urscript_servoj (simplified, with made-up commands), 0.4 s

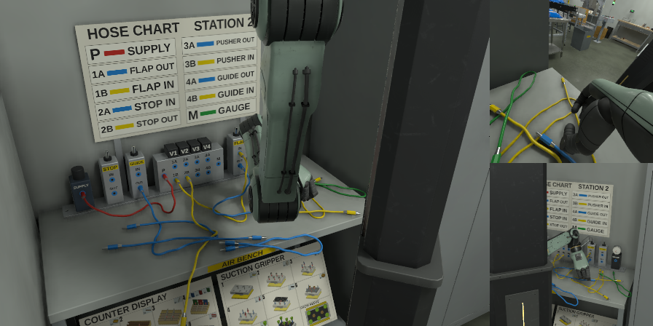R joints 66 9 90 -35 -106 135, 141 -461 50, 0 -36 -93, -93 35 -13, 14, tips 22 32 129, 23 78 130, 8 52 89, -13 48 80. Torso joints 761. Base. Camera -57 642 733, 28 -84 -46, -95 -32 0
servoj([1.1450, 0.1568, 1.5661, -0.6037, -1.8583, 2.3527])
rq_move(224)
set_thumb([0.022, 0.032, 0.129])
set_index([0.023, 0.078, 0.130])
set_middle([0.008, 0.052, 0.089])
set_ring([-0.013, 0.048, 0.080])
set_torso([0.761])
set_base([0.000, 0.000, 0.0000])

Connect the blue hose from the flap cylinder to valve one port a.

servoj([1.0706, 0.2373, 1.4370, -0.5754, -1.8455, 2.6350])
rq_move(249)
set_thumb([0.023, 0.041, 0.125])
set_index([0.025, 0.064, 0.126])
set_middle([0.008, 0.052, 0.087])
set_ring([-0.013, 0.048, 0.077])
set_base([0.000, 0.000, 0.0002])
